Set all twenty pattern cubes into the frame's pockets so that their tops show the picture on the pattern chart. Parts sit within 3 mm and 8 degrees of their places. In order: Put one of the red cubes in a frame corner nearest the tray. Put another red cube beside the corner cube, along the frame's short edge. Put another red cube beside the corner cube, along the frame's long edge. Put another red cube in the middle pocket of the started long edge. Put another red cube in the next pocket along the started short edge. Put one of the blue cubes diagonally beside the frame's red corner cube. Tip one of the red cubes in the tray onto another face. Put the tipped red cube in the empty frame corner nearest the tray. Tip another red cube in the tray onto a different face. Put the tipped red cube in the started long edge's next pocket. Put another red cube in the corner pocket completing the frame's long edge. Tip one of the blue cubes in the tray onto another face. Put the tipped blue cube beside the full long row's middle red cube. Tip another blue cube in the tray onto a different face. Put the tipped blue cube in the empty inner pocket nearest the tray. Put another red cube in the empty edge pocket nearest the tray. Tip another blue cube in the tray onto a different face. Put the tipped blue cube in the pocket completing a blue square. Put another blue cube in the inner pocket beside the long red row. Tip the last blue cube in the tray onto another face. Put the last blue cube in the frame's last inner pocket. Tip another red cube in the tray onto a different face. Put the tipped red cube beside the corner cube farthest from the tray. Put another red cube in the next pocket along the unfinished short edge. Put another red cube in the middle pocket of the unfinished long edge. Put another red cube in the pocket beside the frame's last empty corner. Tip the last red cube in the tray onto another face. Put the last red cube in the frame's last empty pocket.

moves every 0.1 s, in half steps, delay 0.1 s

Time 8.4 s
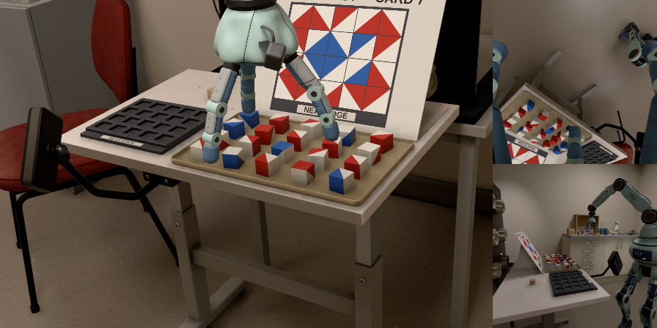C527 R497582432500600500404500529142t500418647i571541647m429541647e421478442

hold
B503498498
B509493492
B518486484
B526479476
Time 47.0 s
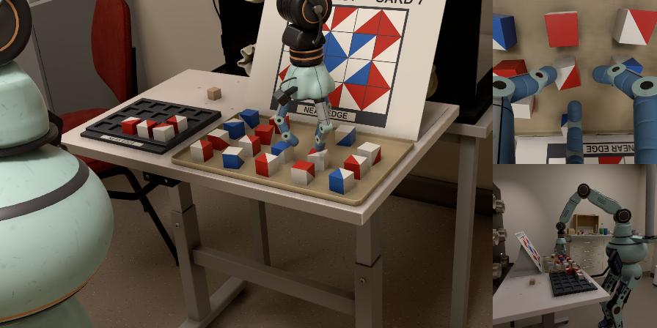C527 R517634531499600500458499591045t500470647i527515647m473515647e474499508

R504502498
R500500500
hold
R500502500
R500514502
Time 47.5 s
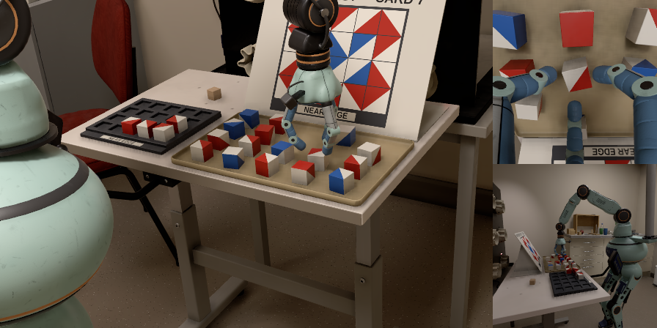C527 R519635530500600500457500590045t500470647i527515647m473515647e475500508

R500526502
R500528500
R502522500502498500500
R500512500
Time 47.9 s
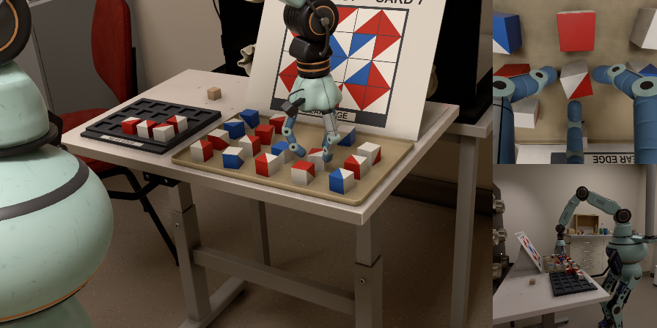C527 R519639530500600499457501590045t500470647i527515647m473515647e476504509

R500504500500500500500
hold
hold
Rt500505500i495498500m505498500
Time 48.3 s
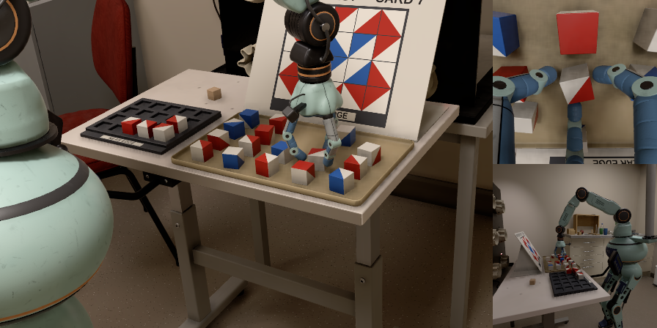C527 R519641530500600500456500590045t500470647i527515647m473515647e477505509

hold
Rt500505500i495498500m505498500
Rt500505500i495497500m504497500
Rt500502499i498498499m502498499
Rt500504498i494496497m506496497
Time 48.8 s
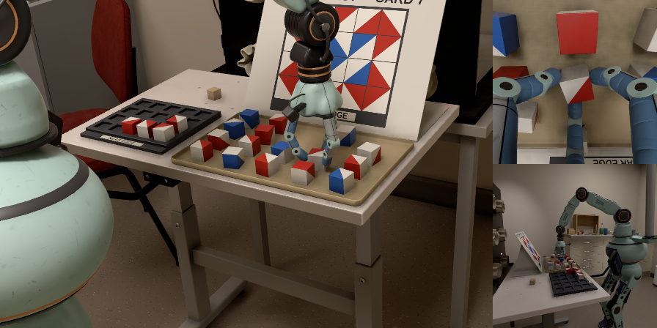C527 R519641530500600500456500590035t500475647i522513647m478513647e477505509

R500498500
R500486500t500505498
R500472500i495497498m505498498
R500458500
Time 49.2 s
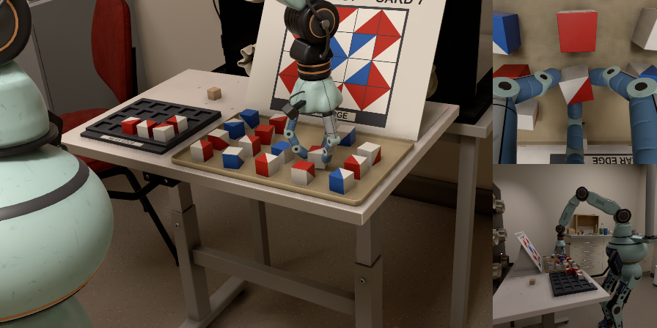C527 R519639530500600500456500590034t500474646i522513646m478512646e477504509

R498450502
R487460511500502500500
R474476526500504500500
R456486544500504500500
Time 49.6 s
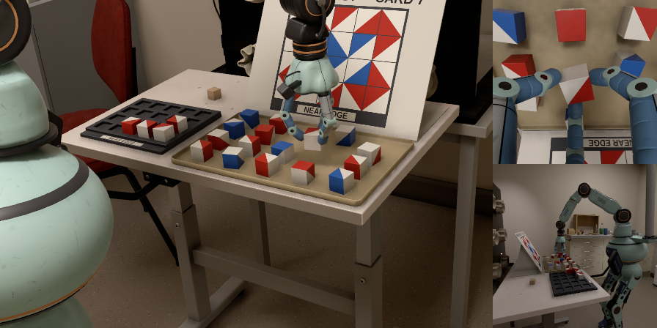C527 R518630532500600500457500590034t500475646i522513646m478513646e473497507

R439488559500506500500
R423488571500508502500
R417490577500508502500
R417494579500508500500m504496498
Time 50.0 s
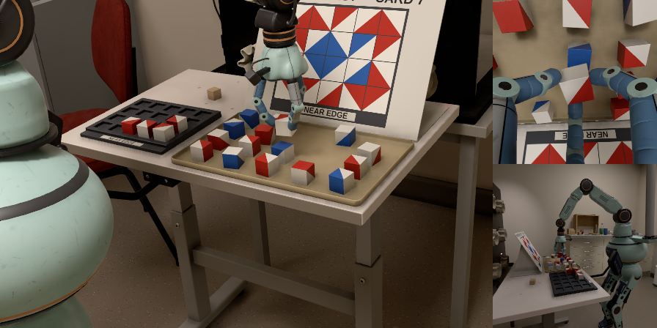C527 R503627545500600500462500592034t500475646i522513646m478513646e465493513

R415494581500508500500
R413496581500508502500
R413500581502508502500
R415504581502508502500
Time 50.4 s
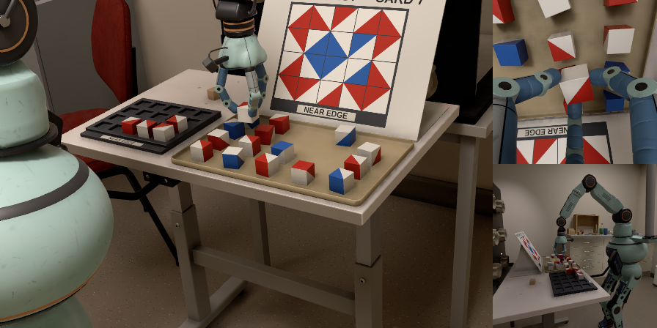C527 R485626562500600499468501595034t500475646i522513646m478512646e455492522

R415504581500508500500
R417506581500508500500
R417508577502508502500
R426510568502508502500
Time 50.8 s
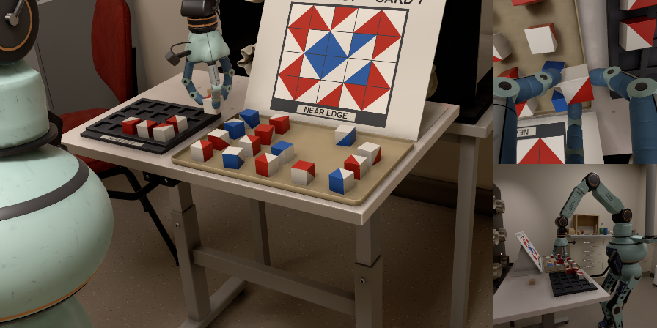C527 R466628580501600499474501596034t500475646i522513646m478512646e444495531

R439510557502508500500
R458512540500506500500
R473512528
R487508511502502502500
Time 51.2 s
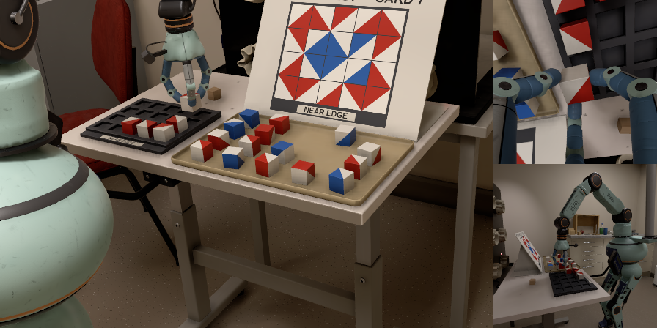C527 R455630591501600499479501598034t500475646i522513646m478512646e437499538

R496502504
hold
hold
R500516500500498500500m505498499
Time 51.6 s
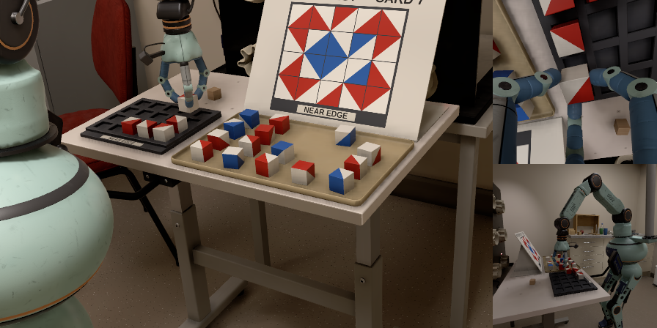C527 R453631592500600500479500598034t500475646i522513646m478512646e437500539

R502532502498496502500
R502532502
R500524500
R498518498
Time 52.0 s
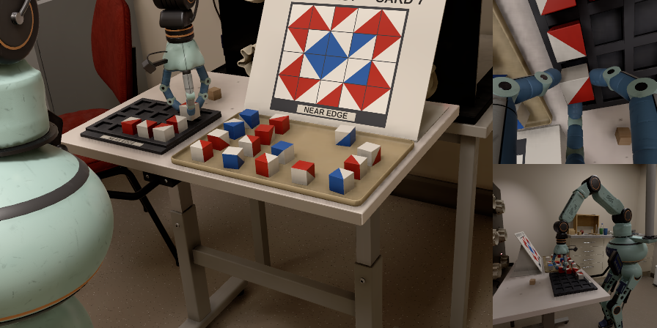C527 R454636592499600499478501597034t500475646i522513646m478513647e437504541

R500514500
R500510500
R500510500
hold
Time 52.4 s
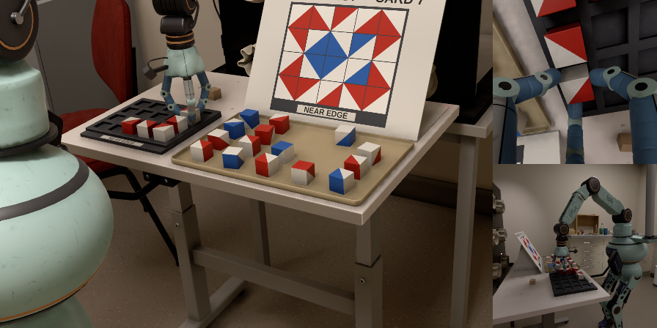C527 R454639592499600499478501597034t500475646i522513646m478513647e438507542

R500502500
hold
hold
R500500502t500502499i498498499m502498499
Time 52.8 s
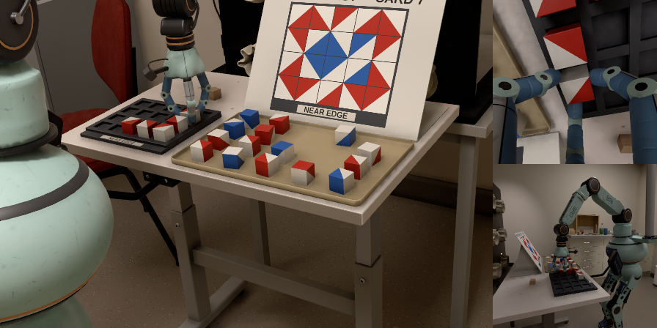C527 R454640592499600499478501597034t500475646i522513646m478513647e438507542

Rt500499500i499500500m500499500
R500502502t500498500i502501500m498501500
Rt500496500i504502500m496503500
R500500502
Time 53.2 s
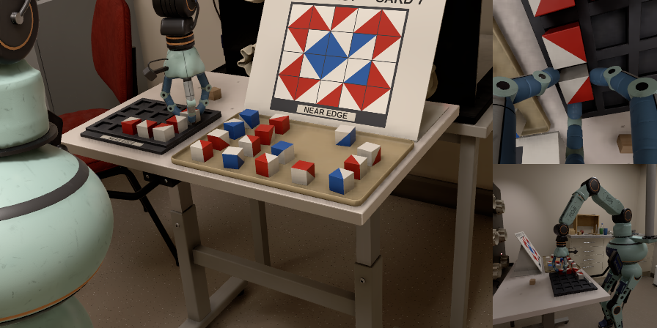C527 R454640592499600499478501597038t500472646i523513647m477513647e438507542

Rt500498500
R500496500i501501500
R500476500
R502456498
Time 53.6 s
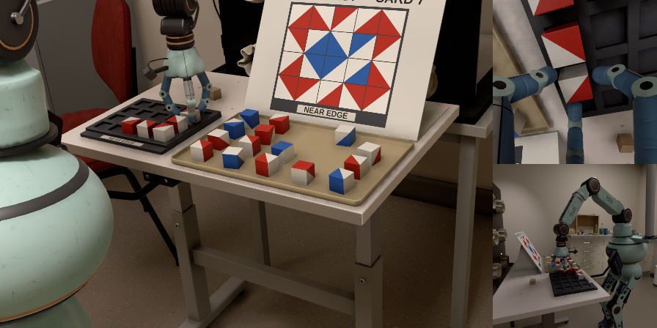C527 R454639592499600499478501597044t500470646i526515647m474515647e438507542

R515462487500504500500
R534480475500510500500
R558494459500518500500
R575500444500524498500
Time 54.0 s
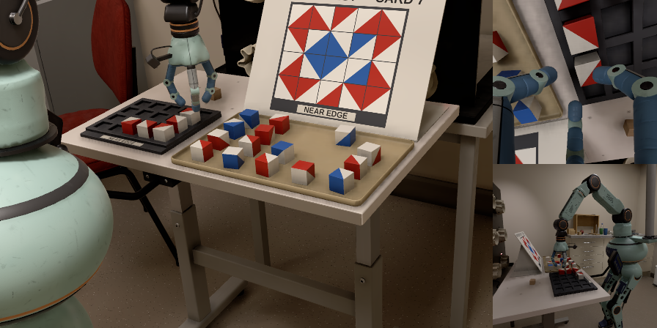C527 R459632588499600499483501598044t500470646i526515647m474516647e439501539

R582504441500524498500
R575510444500522498500
R554514461500516498500
R534512475500512500500
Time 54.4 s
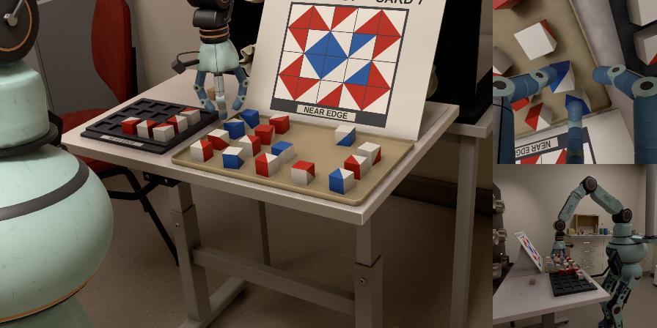C527 R475634577500600500500500600044t500470646i526515647m474516647e448500533

R517508489
hold
R500500500
hold
R498502500
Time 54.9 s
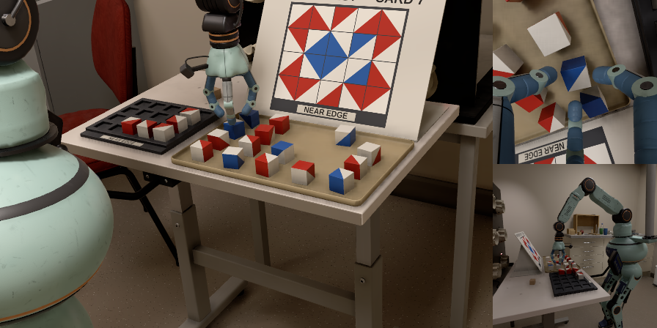C527 R478635574500600500503500600044t500470646i526515647m474516647e451501532

R500514500
R500526500500498498500
R500528498
R500522498
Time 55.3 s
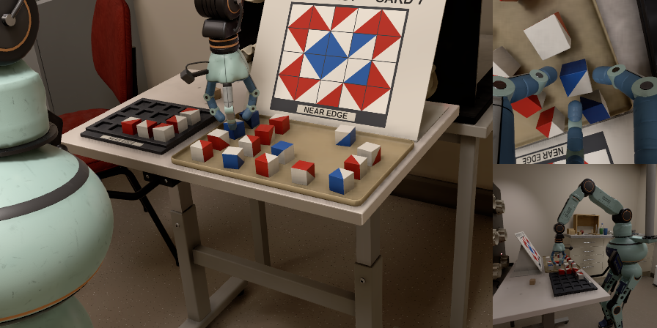C527 R478639574500600500503500600044t500470646i526515647m474516647e452503533

R500512500
hold
R500500500
hold
Rt500505500i496497500m504497500
hold
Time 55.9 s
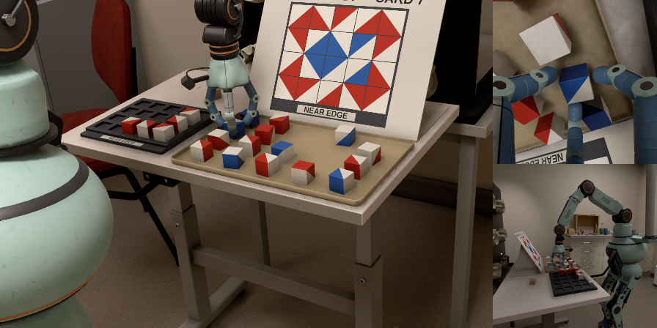C527 R478641574501600500502500600044t500470646i526515647m474516647e452505534

Rt500505500i496497500m504497500
Rt500505500i496498500m505497500
Rt500502499i497498499m503498499
Rt500504498i494497497m506496497
R500498500
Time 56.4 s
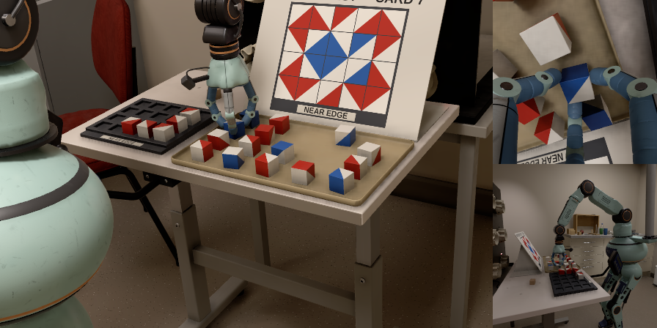C527 R478641574501600500502500600035t500475647i522513647m477513647e452505534

R500482500i495497498
R496464502m505498498
R481456506500498500500
R463454513500494500500
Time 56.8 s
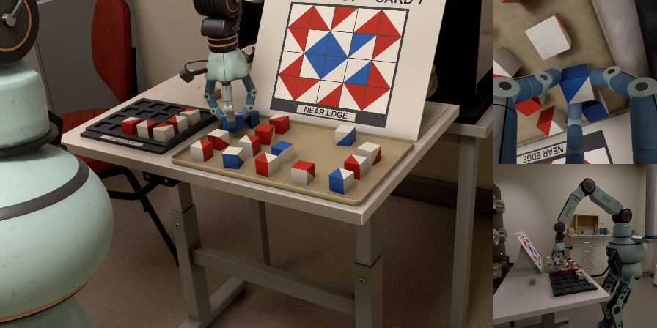C527 R477636574501600500502500600035t500475646i522513646m478513646e451502533

R436456522500490500500
R411462532500486502500
R392472539498482502500
R386484540498480500500
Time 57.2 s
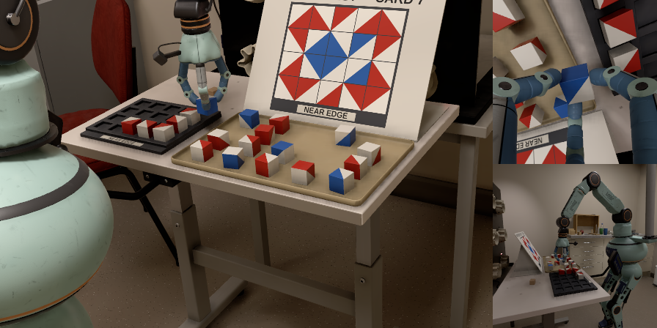C527 R462627580500600500494500600035t500475646i522513646m478513646e443494532

R394500537500482500500
R411512530502486500500
R438522523500490502500
R461526515500494502500
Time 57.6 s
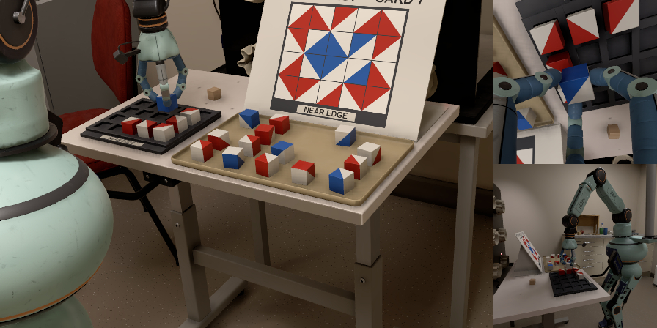C527 R441628587501600500482500598035t500475646i522513646m478513646e430493537

R481518506
Rm504496498
R500500500
hold
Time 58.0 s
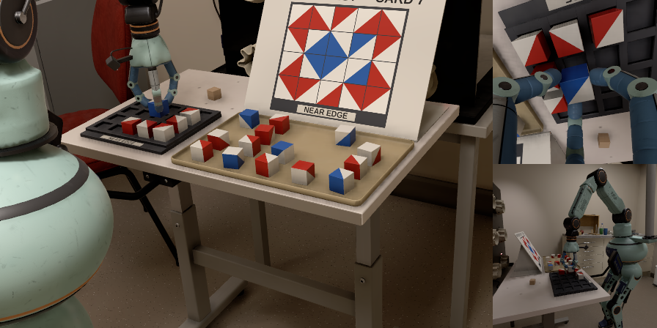C527 R437631588501600500480500598035t500475646i522513646m478513646e428496539

R500502500
R500516498
R500528498500500498500
R500528500
